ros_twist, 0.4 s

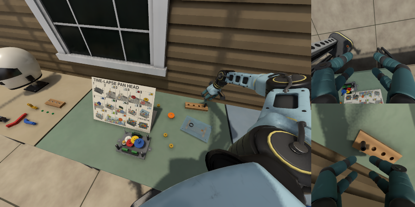R 430 -647 105, 24 -4 -97, 17 99 0, 24, tips 19 -20 131, 19 20 131, -19 20 131, -19 -20 131. L 236 471 372, 0 0 -100, 82 57 0, 40, tips 19 28 131, 19 -28 131, -19 -28 131, -19 27 131. Base. Head -30 48. Camera 120 -40 675, 58 -33 -74, -50 -87 0

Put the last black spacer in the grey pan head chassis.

right_twist: {linear: {x: -0.004, y: 0.000, z: -0.025}, angular: {x: 0.00, y: 0.00, z: 0.00}}
right_gripper: {position: 0.024}
right_thumb: {thumb_x: 0.000, thumb_y: 0.000, thumb_z: 0.000}
right_index: {index_x: 0.000, index_y: 0.000, index_z: 0.000}
right_middle: {middle_x: 0.000, middle_y: 0.000, middle_z: 0.000}
right_ring: {ring_x: 0.000, ring_y: 0.000, ring_z: 0.000}
left_twist: {linear: {x: 0.000, y: 0.000, z: 0.000}, angular: {x: 0.00, y: 0.00, z: 0.00}}
left_gripper: {position: 0.040}
left_thumb: {thumb_x: 0.000, thumb_y: 0.000, thumb_z: 0.000}
left_index: {index_x: 0.000, index_y: 0.000, index_z: 0.000}
left_middle: {middle_x: 0.000, middle_y: 0.000, middle_z: 0.000}
left_ring: {ring_x: 0.000, ring_y: 0.000, ring_z: 0.000}
cmd_vel: {linear: {x: 0.000, y: 0.000}, angular: {z: 0.000}}
head: {pan: 0.00, tilt: 0.00}
